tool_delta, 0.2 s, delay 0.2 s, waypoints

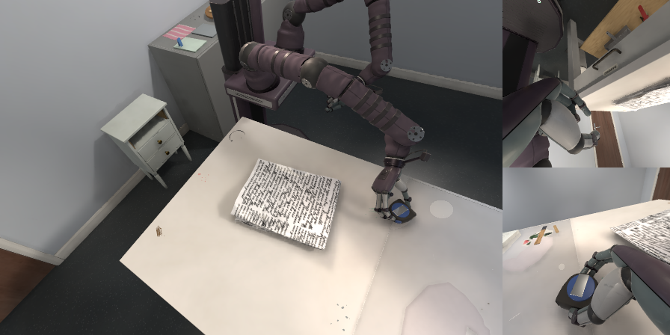R 392 820 350, 33 72 -61, -88 0 -48, 61, tips 15 3 140, 24 79 141, 7 79 141, -10 37 57, -23 36 52. L 241 741 809, -76 -24 -61, 40 -90 -15, 16, tips 15 -19 139, 15 -65 141, 6 -35 80, -9 -32 70, -22 -32 62. Camera 1754, -11 81 57, 99 13 0

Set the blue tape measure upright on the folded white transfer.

R466505466484500517486t502517499i499492499m500492498r500500500l500500500 L500500500500500500501t500500500i500500500m500500500r500499500l500499500
